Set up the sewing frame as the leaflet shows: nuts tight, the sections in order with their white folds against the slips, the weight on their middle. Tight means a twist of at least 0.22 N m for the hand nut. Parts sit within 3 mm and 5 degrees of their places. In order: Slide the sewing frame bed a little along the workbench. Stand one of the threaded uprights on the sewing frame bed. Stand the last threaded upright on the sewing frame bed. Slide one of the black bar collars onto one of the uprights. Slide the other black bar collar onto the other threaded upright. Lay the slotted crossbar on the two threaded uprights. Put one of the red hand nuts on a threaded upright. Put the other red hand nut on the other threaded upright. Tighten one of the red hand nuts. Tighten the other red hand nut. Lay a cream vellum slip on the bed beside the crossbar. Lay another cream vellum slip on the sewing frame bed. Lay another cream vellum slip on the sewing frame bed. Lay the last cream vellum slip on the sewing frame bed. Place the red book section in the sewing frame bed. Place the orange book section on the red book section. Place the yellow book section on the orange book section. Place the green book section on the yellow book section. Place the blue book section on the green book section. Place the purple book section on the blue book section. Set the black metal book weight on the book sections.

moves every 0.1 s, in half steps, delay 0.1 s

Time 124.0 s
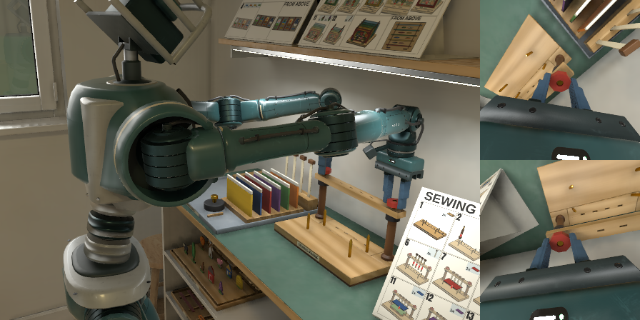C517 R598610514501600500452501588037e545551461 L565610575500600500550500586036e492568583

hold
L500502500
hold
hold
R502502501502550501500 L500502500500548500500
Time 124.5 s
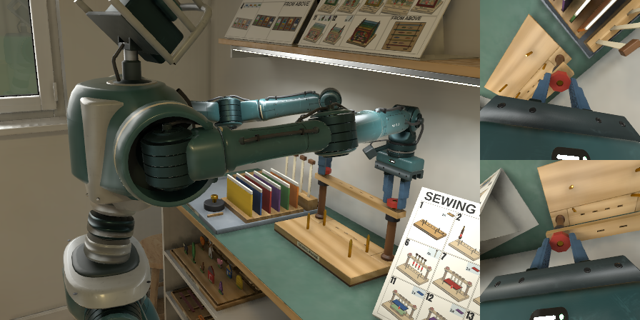C517 R598610514501600500452501588036e545551460 L565610575500600500551500586036e492568583

R502502501503598500500 L500502500500596500500
R500502500501612498500e500492500 L500502500500614500500e498486506
R502502501503614500500 L500502500500614500500
R502502501503616500500 L500502500500614500500
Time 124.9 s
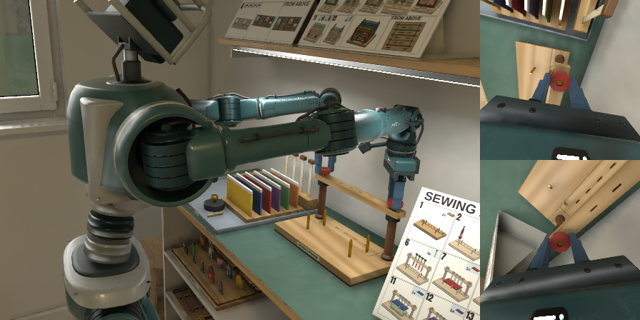C517 R598610514501600500518500598036e545551461 L565610575501600500594499535036e491567584

R502502501502616501500 L500502500500614500500
R503502500502614501500e498496503 L502502501500616500500
R500502500501614498500 L502502501500614500500
R500502500501616498500 L503502500500614500500
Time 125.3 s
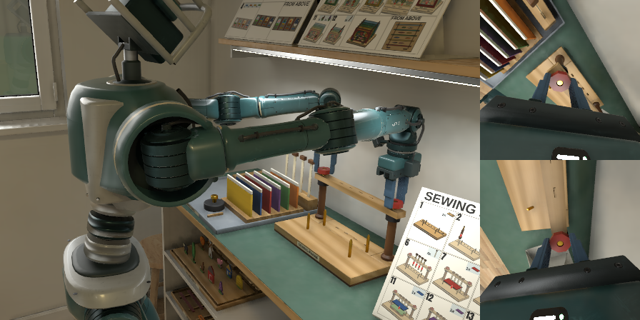C517 R598610514501600500587499549036e544550461 L565610575501600500587499451036e491566584

R501502498502616501500 L503502500502614501500
R501502498502614501500e498494503 L501502498500616500500e500488500
R500502500500614500500 L500502500500616500500
R500502500500616500500 L500502500500614500500
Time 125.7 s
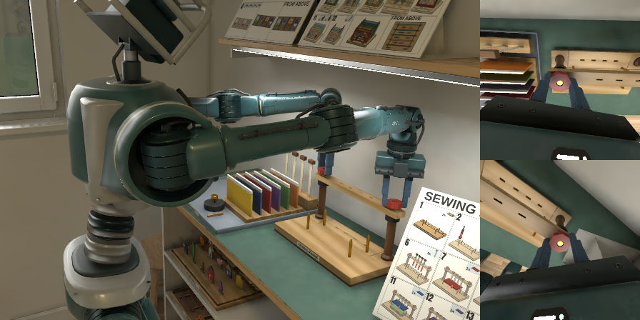C517 R598610514501600500594499466036e545549461 L565610575500600500519500402036e491564584

R500502500500616500500 L502502501500616500500
R500502500500616500500e498496503 L502502501500616500500
R500502500500614500500 L500502500500614500500
R500502500502616501500e498492503 L500502500501616498500
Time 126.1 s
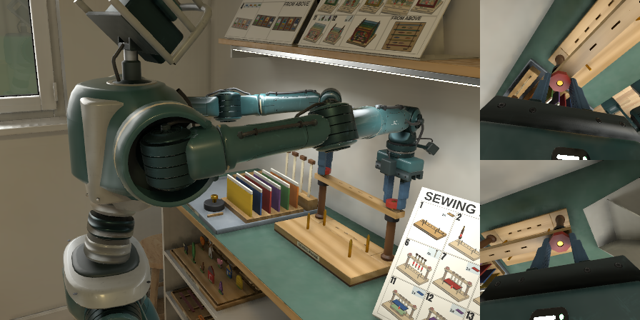C517 R598610514501600500534500406036e544549461 L565610575500600500437500422036e491563585

R500502500502616501500 L502502501500616500500
R500502500500616500500 L502502501500614500500e502490501
R500502500500616500500 L503502500500616500500
R500502500502616501500 L500502500500616500500
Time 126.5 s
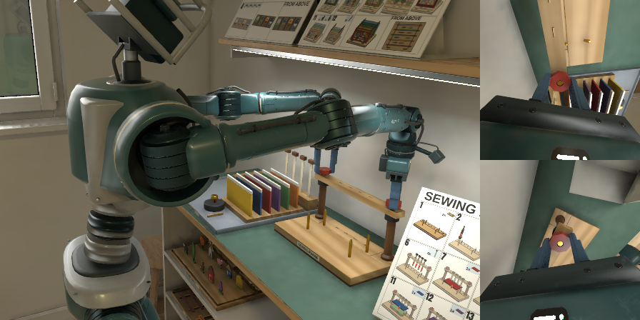C517 R598610514501600500449501414036e544547462 L565610575500600500400500498036e491562585

R500500500502614501500e498494503 L500502500501614498500
R500500500502614501500 L500502500500614500500
R499500502500616500500 L502502501500616500500
R499500502502614501500 L503500500500614500500
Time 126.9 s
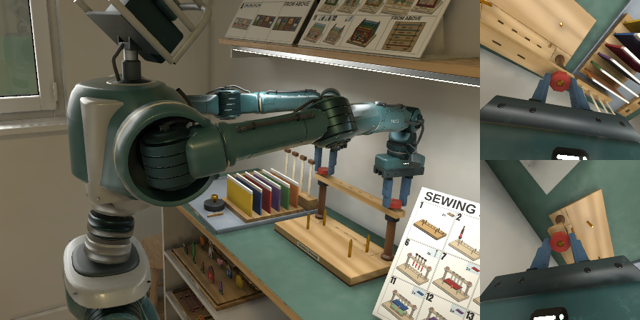C517 R598610514501600500401501483036e544546462 L565610575500600500434500575036e491562585

R500500500502608501514e498494503 L501500498500608500514e499492504
R500500500502568501511 L501500498500568500511
R499500502500522500500
R500500500 L500500500
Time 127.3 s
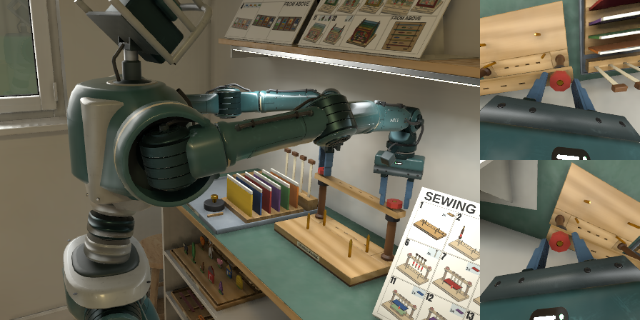C517 R598610514501600500410500544050e543546463 L565610575500600500490500600047e491561585

hold
hold
hold
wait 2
R500500500500452500500 L500500500498452499500
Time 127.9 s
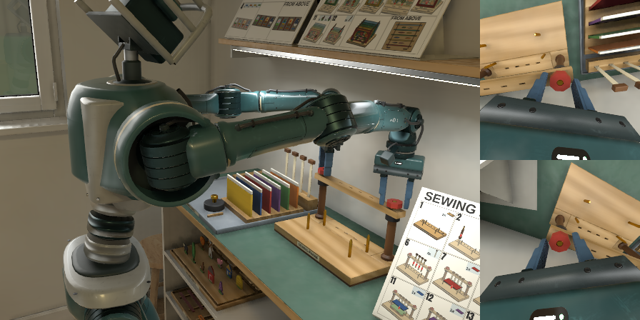C517 R598610514501600500410501544047e543546463 L565610575500600500490500599047e491561585

R500500500500406500500 L500500500498404499500
R500500500500388500500e502504497 L500500500500388500500
R500500500500386500500 L500500500500386500500
R502500501498386499500 L500500500500384500500
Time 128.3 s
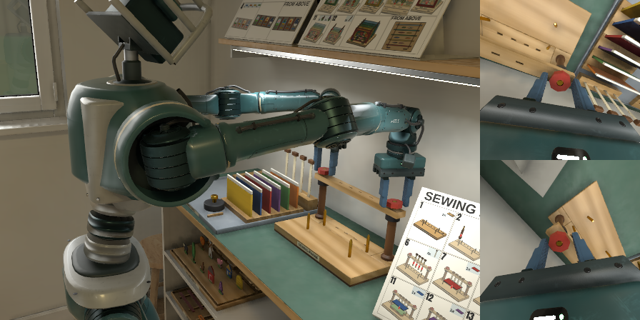C517 R598610514500600501402501478047e544546462 L565610575500600500430500571047e491562585

R502502501498388499500e500504500 L500500500500386500500e500498503
R500500500500386500500 L501500498498384499500
R500500500500386500500 L500500500498384499500
R500502500498386499500e500502500 L500502500499386502500
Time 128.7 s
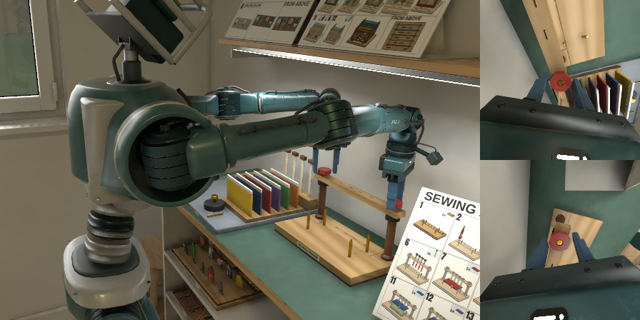C517 R598610514501600501452501412047e544547461 L565610575501600500400501492047e491562585

R500500500498384499500 L500500500499384502500
R499498502500386500500 L500500500500386500500
R498500499499388502500 L500500500498386499500e498500503
R501500498498388499500 L500500500498386499500
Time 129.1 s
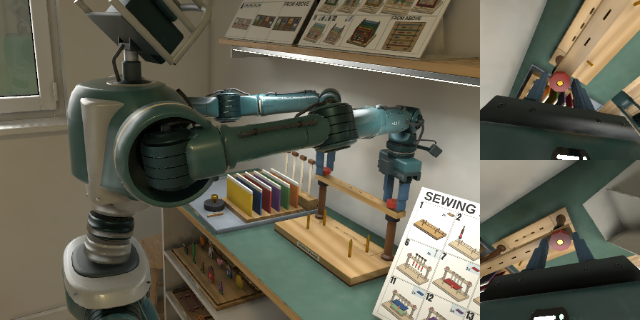C517 R598610514500600501537501407047e544548461 L565610575501600500442501419047e491564585

R500500500498386499500e499498502 L500498500500384500500
R500502500498386499500 L500500500499384502500
R502500501500386500500 L500500500497384500500
R500500500500386500500 L500502500498384499500
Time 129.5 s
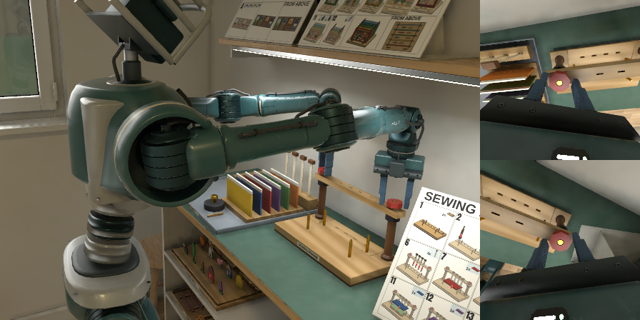C517 R598610514501600500594499467047e544549461 L565610575501600500525500403047e491564585

R500500500498386499500 L500502500500384500500e501502498
R500500500498386499500 L500500500499386502500
R500500500498386499500e500498503 L500498500498386499500
R500500500500386500500 L500500500498384499500
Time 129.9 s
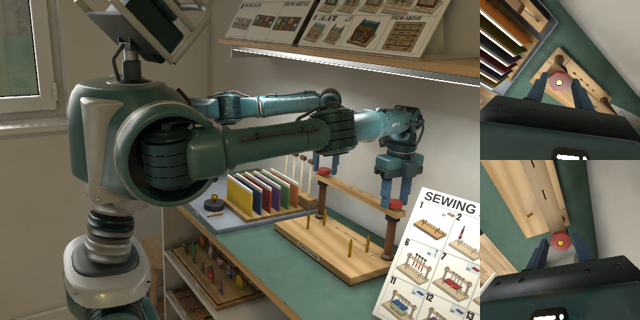C517 R598610514501600500587499550047e545551461 L565610575501600500590499456047e491565584

R500498500500386500500 L500500500500384500500
R501500498500386500500 L500500500499384502500e500502497
R500502500498386499500 L500500500498386499500
R500502500498386499500e500498503 L499500502498384499500
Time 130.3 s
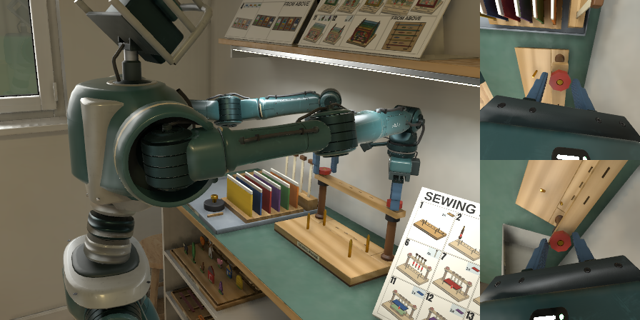C517 R598610514501600501519499598047e545551461 L565610575501600500591499541047e491567584

R500500500500394500460 L500502500499392502460
R500498500500436500460 L501500498500434500460
R500500500500478500460 L501500498500478500460
R500500500500496500462 L499500502500496500463
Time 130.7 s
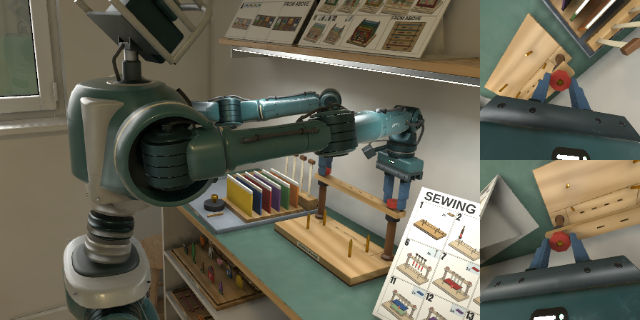C517 R598610514501600500459500591037e545551461 L565610575501600500550499587037e492568583

hold
hold
L500500500
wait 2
R500500500500548500500 L500500500500550500500
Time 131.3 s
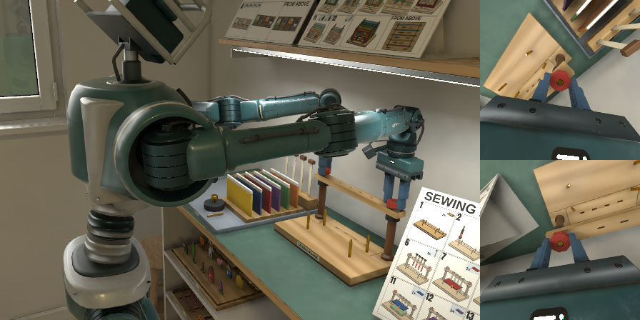C517 R598610514501600500458500591036e545551461 L565610575501600500550500587036e491568583

R500500500500596500500 L500500500500598500500
R500500500502612501500e499492502 L500500500503614500500
R500500500502614501500 L500500500503614500500
R499500502500614500500 L502500501501616498500e497484508
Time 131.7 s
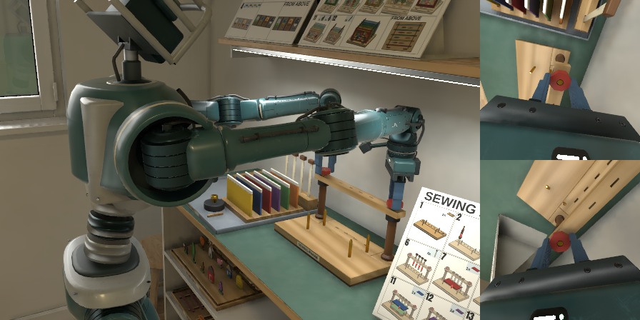C517 R598610514501600501524499597036e545551461 L565610575501600500593500536036e491568583

R499500502500614500500 L500500503501616498500
R500500500502614501500 L502500501501616498500
R500500500502616501500 L502500501502616497500
R500500500502614501500e499496502 L503500500502614497500
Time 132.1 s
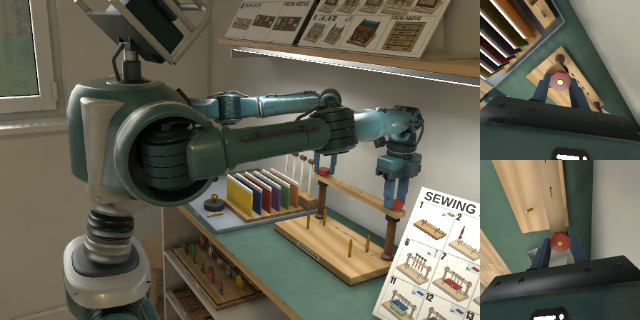C517 R598610514501600500589499545036e545550461 L565610575500600499587500451036e491565584

R499500502502612501500 L504500501501616498500
R499500502502614501500 L503500500501616498500
R499500502502614501500e497494500 L503500500500614497500
R499500502502614501500 L502500501500616497500
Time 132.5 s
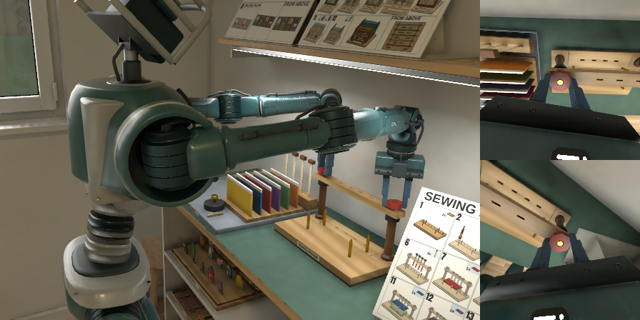C517 R598610514501600500592499462036e544550461 L565610575499600500520500402036e491565584

R499500502502614501500 L503500500500618497500
R499500502502614501500e497494498 L501500498500616497500e497492510
R499500502504614501500 L501500498500614497500
R499500502503614500500 L501500498500616497500
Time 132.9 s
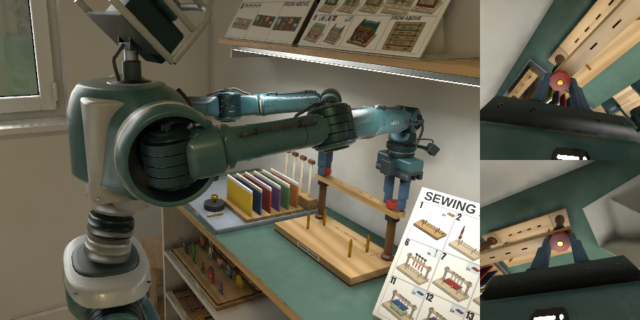C517 R598610514501600499531499405036e544549462 L565610575500600500437500422036e491563585

R499500502502614501500 L504500498500616497500
R499500502503614502500e499496502 L502500497500616497500
R499500502503614500500 L502500497500616497500
R499500502503614500500 L502500497500616497500
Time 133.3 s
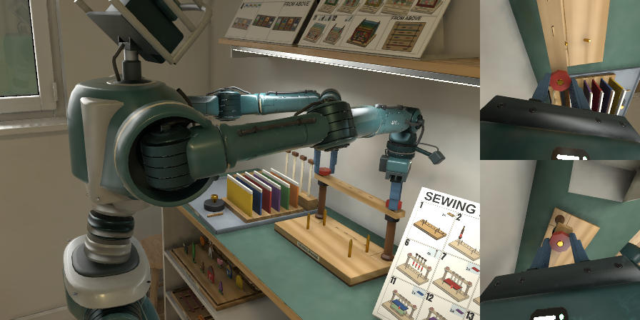C517 R598610514500600500448500415036e544548462 L565610575500600500400500498036e491563585

R500500503503614500500e498494503 L502500497500616497500e497492500
R500500503502614501500 L502500497500616497500
R500500503502614501500 L502500497498614499500
R500500500503614500500e501492498 L502500497498616499500
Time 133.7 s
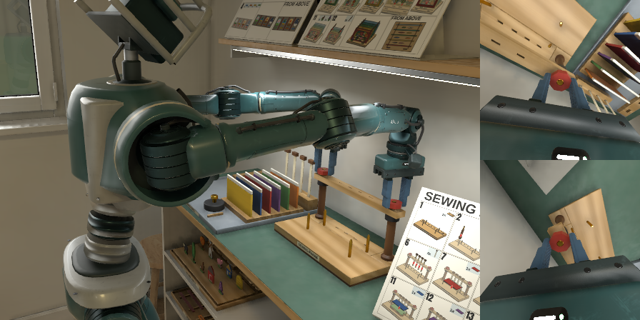C517 R598610514500600500401500484036e544547463 L565610575500600501434500575036e491562585

R500500500503606500514 L501500498498610499515
R500500500503566500511 L501498498498568499511
R502500501500524500500
L500500500
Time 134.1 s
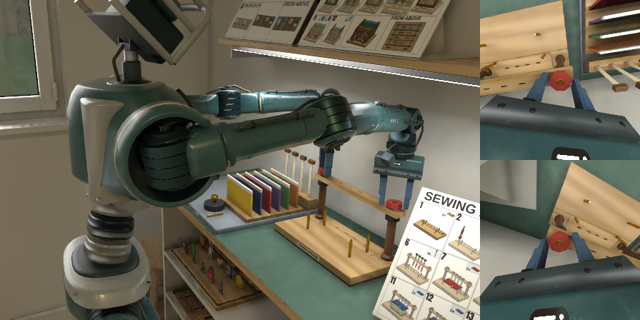C517 R598610514501600501410500544047e543546462 L565610575500600500491500600047e491561585

L500502500500500500500
hold
L500500500
hold
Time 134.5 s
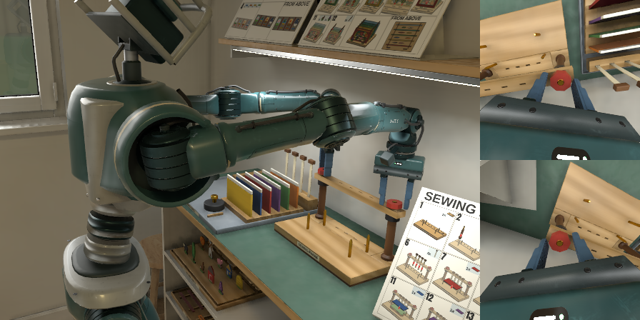C517 R598610514500600500410500544047e543547463 L565610575500600500491500600047e491562585

hold
hold
R500500500500452500500 L500500500498452499500e496494505
R500500500500404500500 L500500500498402499500
R498500499500386500500 L499500502500386500500
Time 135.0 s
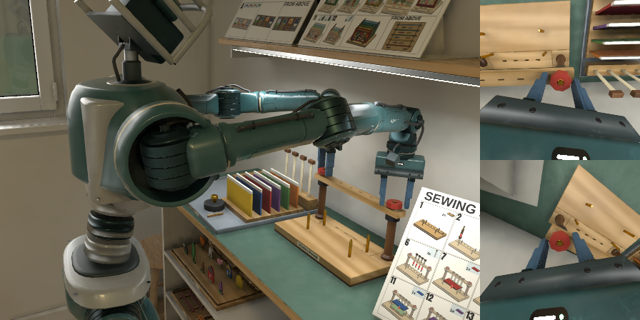C517 R598610514500600500402500521047e543547463 L565610575501600500467501594047e491561585

R500500500500386500500e500500497 L498502499500386500500
R500500500498386499500 L500500497500384500500
R499500502498384499500 L500500500497384500500
R500502500500386500500 L500500500497386500500
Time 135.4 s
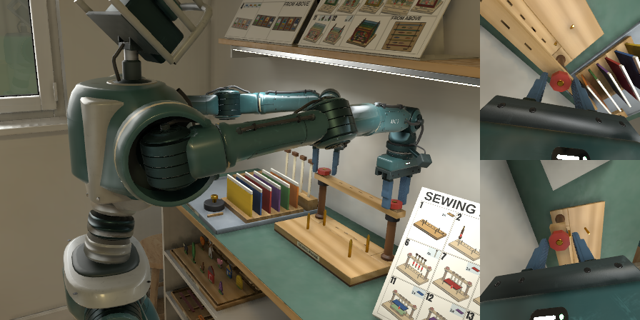C517 R598610514501600500421501439047e544547462 L565610575501600500407501536047e491562586

R500502500500384500500e500502500 L499500502500384500500e498500499
R500500500498386499500 L500500500500384500500
R500498500498386499500 L500500500498384499500
R500500500499384502500 L498502499497384500500
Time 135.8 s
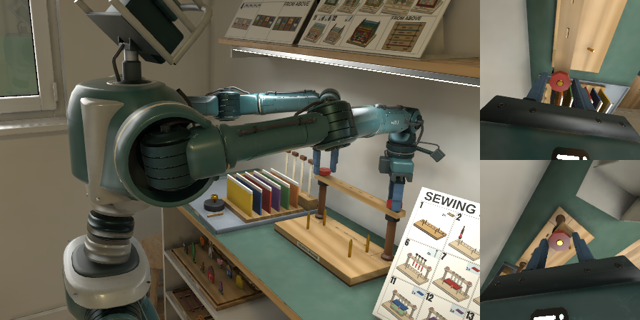C517 R598610514501600500496500400047e544548462 L565610575501600500413501451047e491563586

R500500500500386500500e502502501 L500500500499386502500e501500496
R500500500500384500500 L500500500499384502500
R500498500498386499500 L500500500500384500500
R500500500498384499500 L500500500500384500500
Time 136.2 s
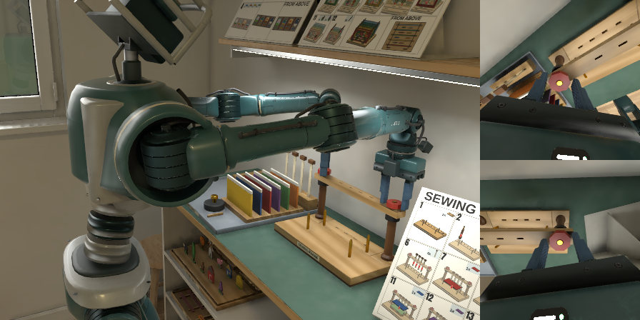C517 R598610514500600500574500432047e544549461 L565610575501600500482500402047e491564585

R500500500498386499500e501500498 L500500500498386499500e502502501
R500500500500386500500 L500500500498384499500
R500498500500386500500 L500500500498384499500
R501500498498384499500e502502501 L500502500497384500500
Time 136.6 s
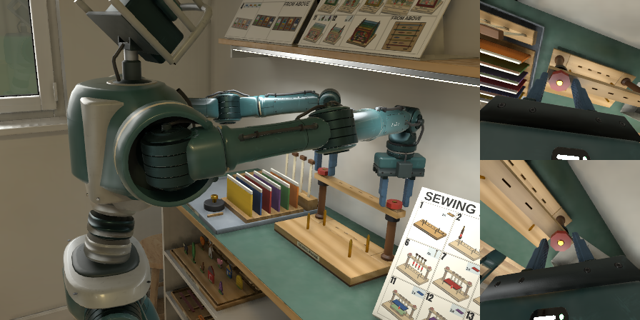C517 R598610514501600501599499512047e544550461 L565610575501600500564499423047e491565585

R500500500498384499500 L500500500499386502500
R499500502500386500500 L500498500500386500500e501500498
R500500500500386500500 L500500500500384500500
R501500498498386499500 L499500502498384499500
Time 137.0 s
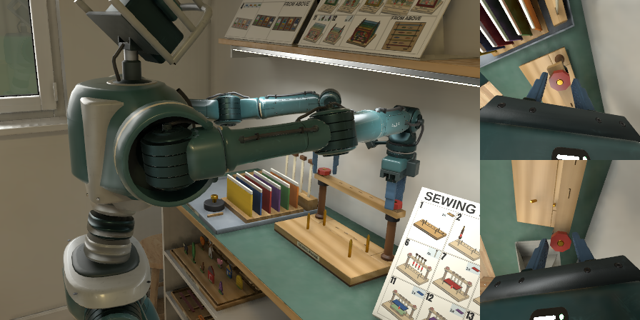C517 R598610514501600501554499584047e545551461 L565610575501600500600499500047e491566584

R500502500498384499500e498496499 L500502500498384499500
R500502500500386500500 L500500500500384500500
R500498500500392500460 L500498500500392500460
R501500498500432500460 L500500500500432500460e500500500
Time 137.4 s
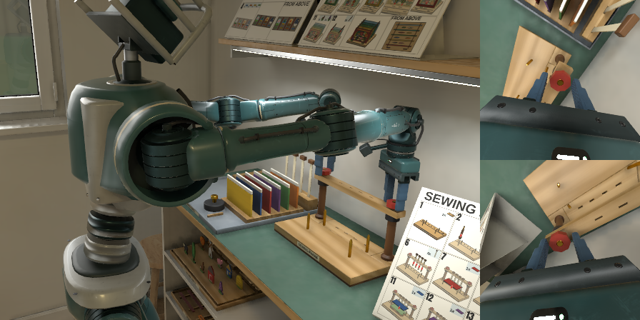C517 R598610514501600501472500596047e545551461 L565610575501600500565499576047e491568584

R500500500500476500460 L500502500498476499460
R499500502500496500490 L500500500500496500463
R499500502500500500490 L500500500500502500500
R500500500500502500490
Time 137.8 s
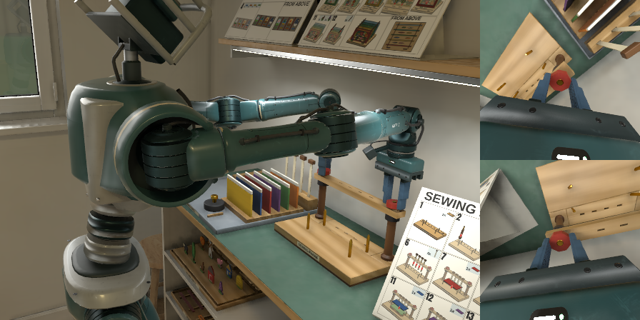C517 R598610514501600501453500588036e545551461 L565610575501600500548499588036e491568584

L500500500
hold
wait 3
R500500500500544500500 L500500500500542500500
R500500500502588501500 L500500500500586500500
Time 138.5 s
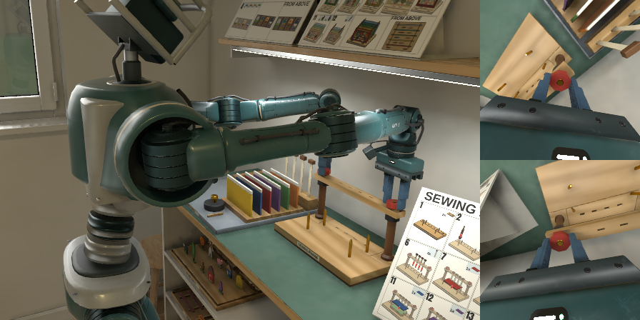C517 R598610514501600501453500589036e545551461 L565610575501600500549499587036e491568584

R500500500502604501500e499492502 L500500500500602500500
R500500500502606501500 L500500500500604500500
R499500502500606500500 L500500500501602498500
R499502502502604501500 L500500500501602498500
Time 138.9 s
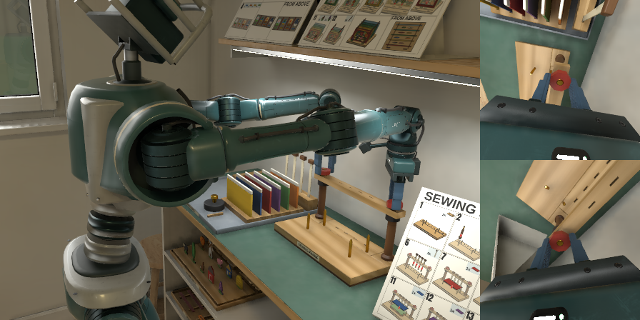C517 R598610514501600501524499597036e545550461 L565610575501600500594499534036e491568584

R499502502502604501500 L502500501501602498500e498488506
R499502502502606501500 L502500501501604498500
R499502502502606501500e500494507 L502500501501604498500
R499502502503606502500 L503500500501604498500
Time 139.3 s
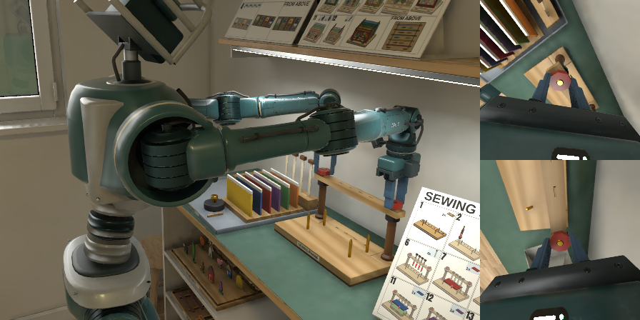C517 R598610514502600500586498551036e545551461 L565610575500600500591499459036e491566585

R499502502503606502500 L503500500501604498500
R499502502503606502500 L503500500501602498500
R499502502503606502500e499496502 L503500500501602498500
R499502502503604502500 L503500500500602497500
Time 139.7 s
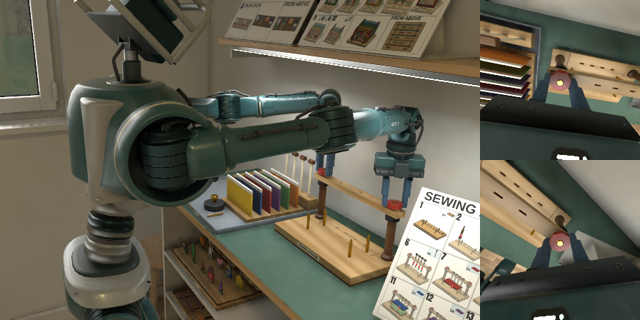C517 R598610514502600499596498474036e544550461 L565610575500600500536500407036e491565585

R499502502503604502500 L503500500500604497500
R499502502503604502500 L501500498500602497500e501492506
R499502502503606502500 L501500498501602498500
R499502502504600501500e503494500 L501500498501598498500
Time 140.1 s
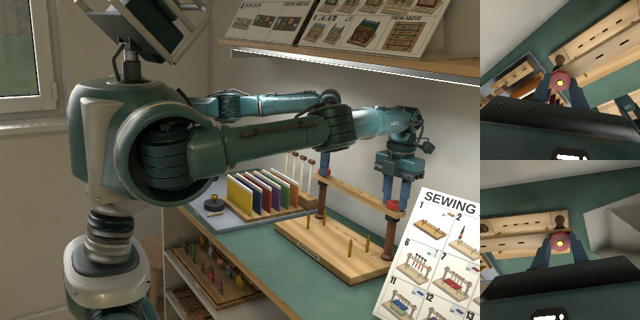C517 R598610514501600499550499413036e544549462 L565610575500600500461500408036e491564585

R498502503503562500500 L501500498501560498500
L502500497500524500500
R499502504502506501500
L502500497
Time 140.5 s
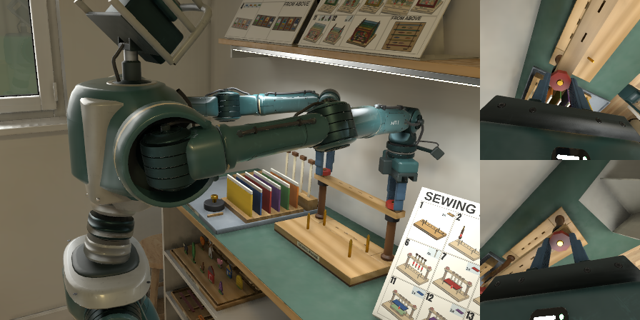C517 R598610514501600499506499400036e544548462 L565610575500600500425500434036e491563585

hold
hold
R498502503502504501514 L500500497500504497514
R498502503502504501511 L500500497500504497511
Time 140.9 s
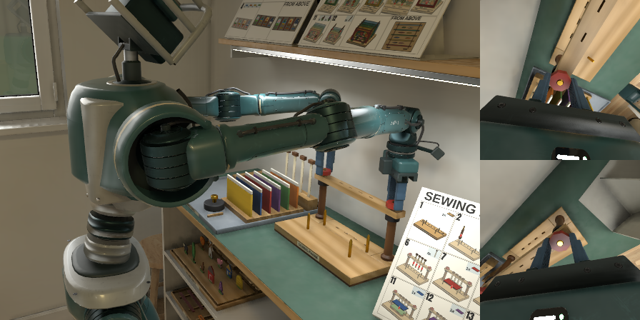C517 R598610514501600499505499400036e544549462 L565610575500600500425500434036e491563585

L501500498500504500500
R503498500
R503494500 L500496500
R500488500 L500490500
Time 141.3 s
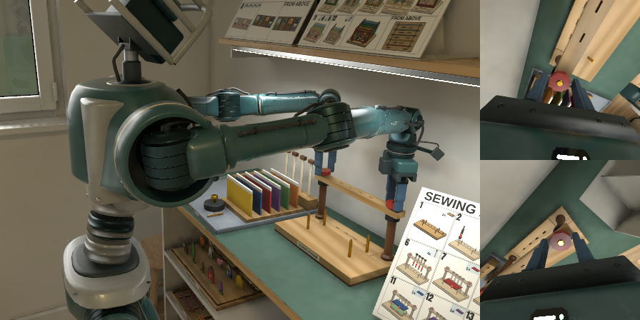C517 R598610514500600500504500400047e544549462 L565610575501600500424501435047e491563585

R500484500 L500484500
R501482498 L500482500
R500486497501496498500 L499484502500496497490
R500490497505490496500 L496486505498492493500
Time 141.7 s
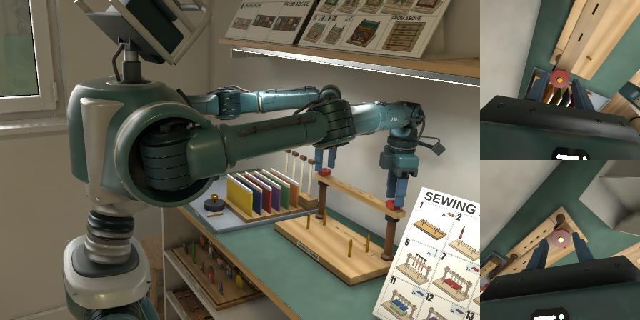C517 R598607514500600500504500400047e544547462 L565607575501600500424501435047e491562585

R498490493510480493500 L494488511496486485500
R496486489517468490500 L494494518494476478500
R492480487521456488500 L493498522493470472500
R492476487524450485500e507478410 L493500522494468471500e445516553
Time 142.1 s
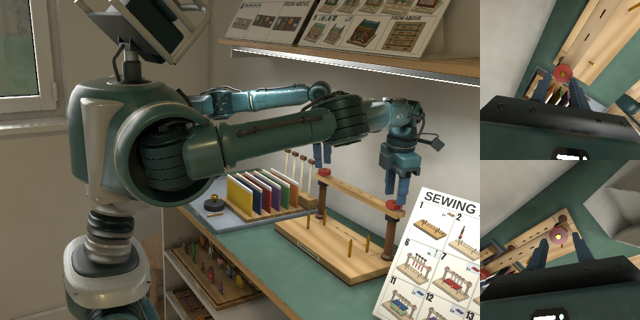C517 R597604513505599511523509403047e546543451 L564605578514599498435508425037e485564592

R491476486526448485500e503484412 L490502523493468470500
R489476484528448486500 L492502524493468470500
R488476486526448485500 L491504526492468471500
R489476484526448485500 L491504526492468471500
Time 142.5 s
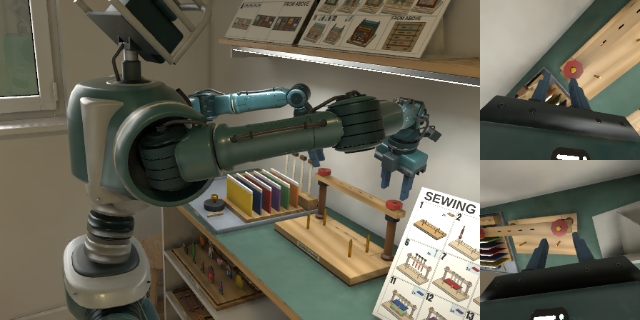C517 R595599509508594533560522423047e548540432 L562605583537593500458517411037e472568603

R488476483526446485500 L491504526493468470500
R488474483526446485500 L492502527493468470500
R486474485526446485500 L491502528494468471500
R485474484526446485500e493526462 L490502527494468471500
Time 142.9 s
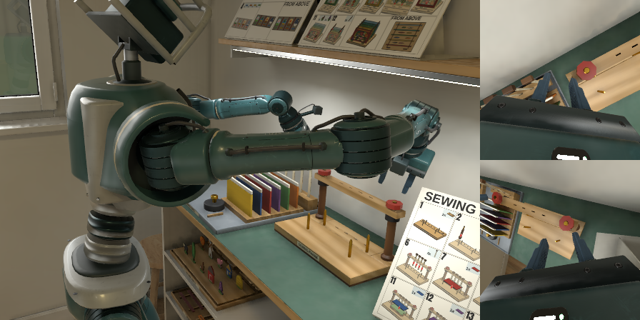C517 R593593506501585553588525459047e547546418 L560606589556582507485519403037e460573609

R485474484526446485500e491522468 L488502526493468470500
R483474482526448485500 L487502528493468470500
R484474481526446485500 L487502530493466470500
R484472481528446483500 L488500529493466470500
